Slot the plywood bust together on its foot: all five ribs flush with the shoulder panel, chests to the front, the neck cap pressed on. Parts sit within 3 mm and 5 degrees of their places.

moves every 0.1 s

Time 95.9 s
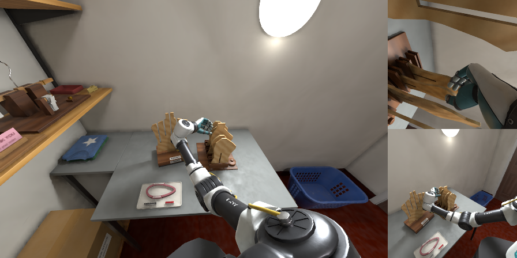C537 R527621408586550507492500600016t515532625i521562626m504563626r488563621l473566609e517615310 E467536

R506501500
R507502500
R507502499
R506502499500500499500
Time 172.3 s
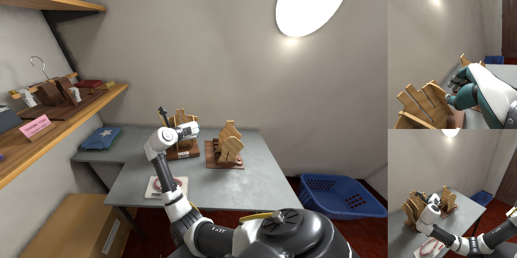C538 R497594385495553585598485515016t515531625i521562625m504562625r488563622l473564609e499623282 E467536

B465513443
B472510454
B481507468
B493503487
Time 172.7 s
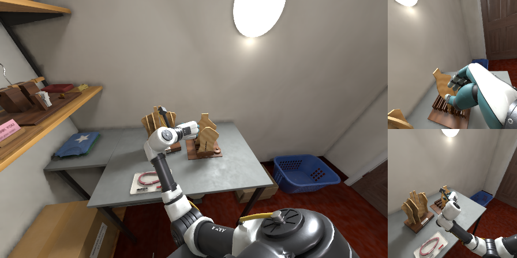C537 R496594387494553585598485516016t515531625i521562625m504562625r488563622l473564609e499623286 E467536

hold
hold
hold
hold
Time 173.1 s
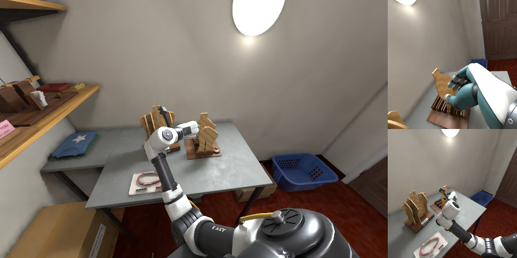C537 R496595386495553584598485516016t515531625i521562625m504562625r488563622l473564609e500622284 E467536

hold
hold
hold
hold
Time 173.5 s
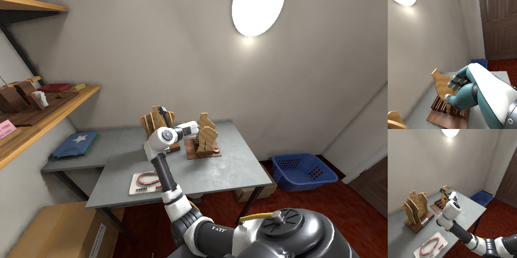C537 R496594386495553585598485516016t515531625i521562625m504562625r488563622l473564609e499622285 E467536

hold
hold
R502498500499497500500
R504498502499494500500i500501500m500501500l500501500
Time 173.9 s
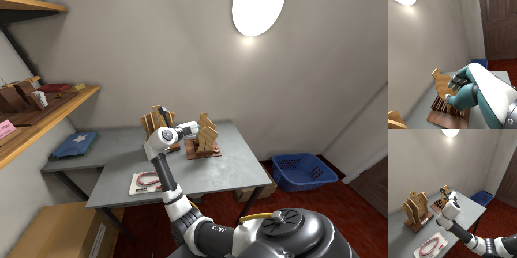C537 R496594387493554584597485517016t515531625i521562625m504562625r488563622l473564609e500623285 E467536

R509500505498491501500
R511501506497489501500t500499500r500501500l500501500
R512501507497487501500
R512500507497487501500t500498500i500501500m500501500r500502500l500501500
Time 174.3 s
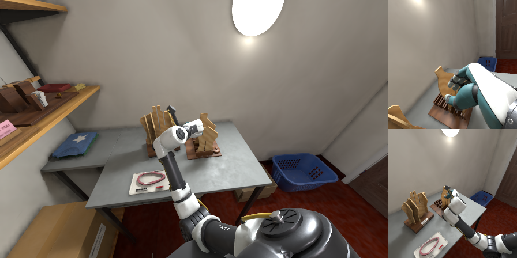C537 R500595390480556580594487532017t515531625i521563625m504563625r488563622l473565609e507625287 E467536

R511499506497488501500t500499500r500501500
R510499506497488500500t500499500i500501500m500501500r500501500l500501500
R509500505497488500500
R509499505497488500500t500499500i500501500m500501500r500501500l500501500
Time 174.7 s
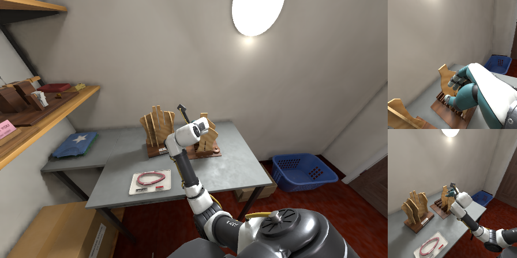C537 R504596392466559573587490549019t515530625i521564625m504564625r488565622l473566609e519627292 E467536

R507499505497489499500
R506500505497489499500t500498500i500501500m500501500r500501500l500502500
R506500505497489499500t500499500i500501500m500501500r500501500
R507499505498489498500t500499500i500501500m500501500r500501500
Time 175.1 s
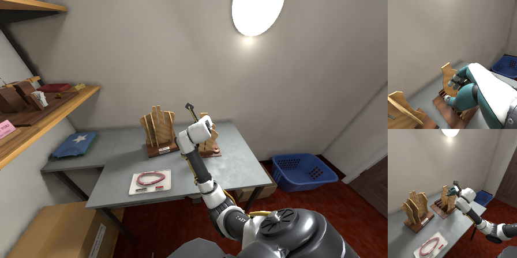C537 R506597395455563564578492563022t515528625i521565625m504565625r488566622l473568609e531627296 E467536

R507498506498489498500t500499500i500501500m500501500r500501500
R507497507497488498500i500501500m500501500r500501500l499501500
R507496506497488498500i500501500
R507496505497489498500t500499500i500501500m500501500r500501500l500501500
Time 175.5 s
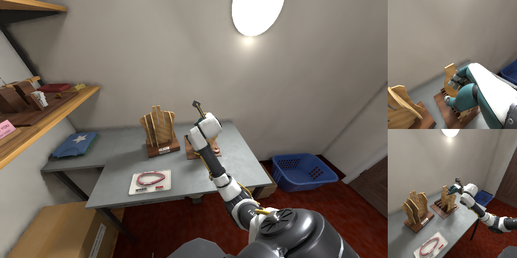C537 R508597397448566554567492574024t515528625i521566625m504566625r488567622l473569609e546623302 E467536

R507496505497490498500i500501500l500501500
R507496505497490498500t500498500i500501500m500502500r500502500l500501500
R508497504496490497500i500501500r500501500
R508498503496490497500i500501500r500501500l500501500
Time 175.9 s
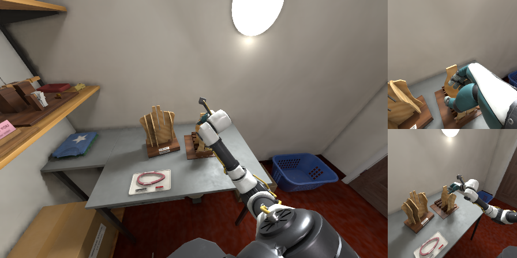C537 R511597400443571541554494584027t515526625i521567625m504568625r488568622l473570609e561616306 E467536

R508497503496490498500i500501500
R508497503496490498500t500499500i500501500m500501500r500501500l500502500
R509497503495491498500i500501500l500501500
R510497502495491499500t501498500i500501500r500502500l500501500
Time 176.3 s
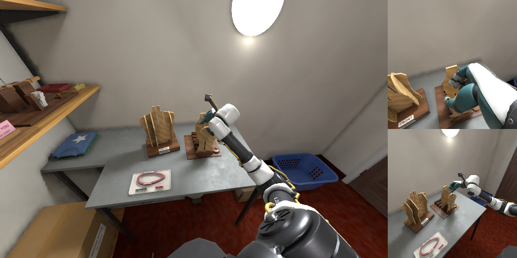C537 R515597401440575529541498591029t514525624i521569625m504569625r488569622l473571609e575606309 E467536

R511497502495491499500i500501500l500501500
R511497502495491499500i500501500m500501500
R511498502495491499500i500501500
R511499502495491499500t500499500i500501500m500502500r500501500l500501500
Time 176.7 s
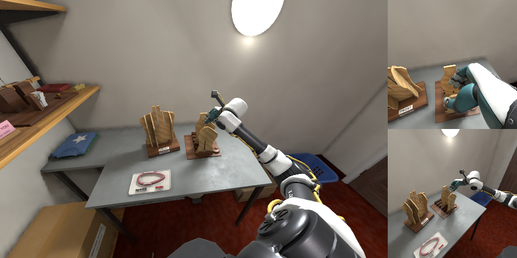C537 R519596401438577515529505596031t515524625i521570625m504570626r487571622l473572609e587593310 E467536

R512501503496491499500i500501500
R512503503497490500500t500499500i500501500l500502500
R513504504498490500500i500501500l500501500
R515506505499490501500t500499500i500501500m500501500r500501500l500501500
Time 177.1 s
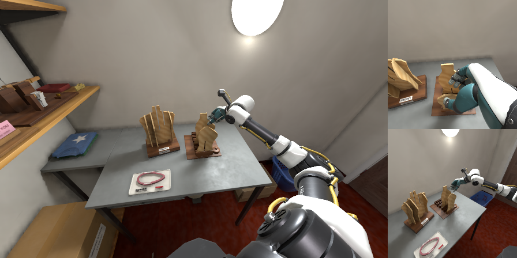C537 R525598403437578502516510598033t515523624i521571625m504571626r487571622l473574609e594582310 E467536

R514507506500490501500i500501500
R513508505501491502500t500498500i500501500r500502500l500501500
R511510504502492502500i500501500
R512511504502492502500i500501500m500501500l500502500
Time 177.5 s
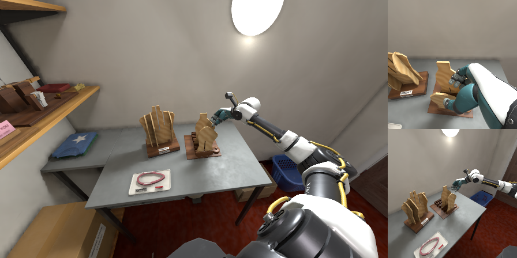C537 R530602405436576494502509600036t515521624i521572625m504572626r487573622l473575609e597576309 E467536

R511511503502493503500i500501500
R510511502503493503500t500499500i500501500m500502500r500501500
R509512501503494503500i500501500
R508511500503494503500t500499500i500501500
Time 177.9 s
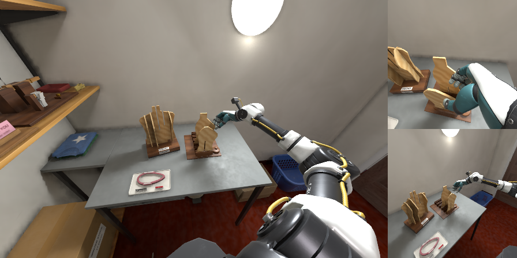C537 R534607406434574491492506600038t515521624i521573625m504573626r487574622l473576609e597576309 E467536

R507510500503495503500t500499500
R506509500503496503500
R504506499502498502500
R502503499502499502500
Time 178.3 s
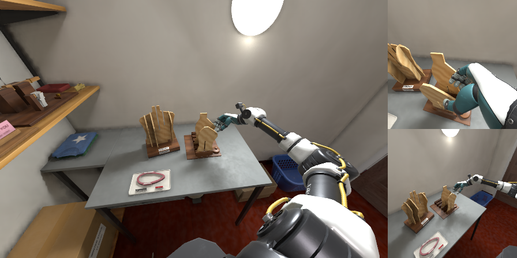C537 R537612406431571489486501599039t515520624i521574625m504574626r487574622l473576609e597577309 E467536

hold
hold
hold
R496501497t500504500i500498500m501498500r500498500l500498500
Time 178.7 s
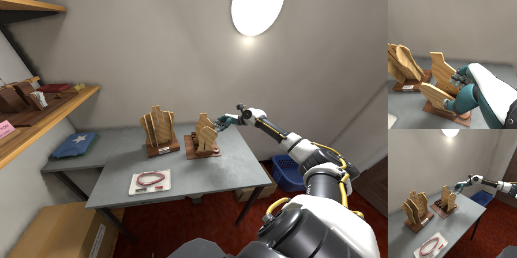C537 R537613407430571490485500599039t515520624i521574625m504574626r487574622l473576609e597577309 E467536

R492504495t501508499i500496499m501497499r500495500l500495500
R489505495t500505500i500495500m500494500
R489504495t500504499i500497499m500498499r500494500l500495500
R488505496499499500500t499502500i500497500m500496500l500496500
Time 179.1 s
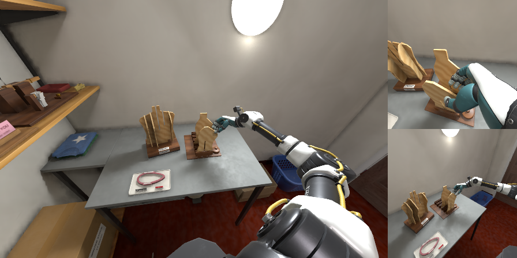C537 R533615405430571489485500599028t515526624i521569625m504570625r487568622l473570609e597579308 E467536

R489505497t500499500i499500500m500499500
R492503498t500505499i500498500m500498500
Rt500501500i500497500m500497500
Rt500503500i500499500m500499500
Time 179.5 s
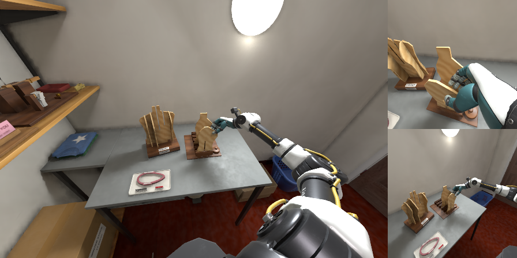C537 R531617405430570488484501599023t515529624i521566625m504567625r487566622l473568609e595583308 E467536

Rt501508498i500496499m500497499
Rt500501500i500500501m500499500
R498500499t500498501i500499501
R496503499t500501500i500499500
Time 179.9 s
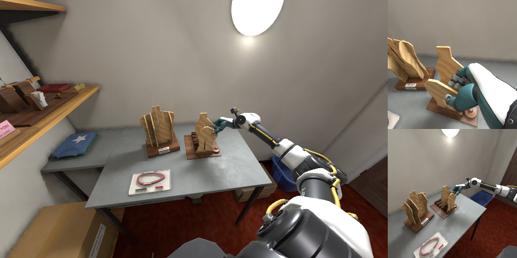C537 R531617405430570488484501599021t515530624i521566626m504565625r487566622l473568609e594584308 E467536

R495505498t500497501i500499500
R495504498500501499500
R494504499
R494504498501501500500
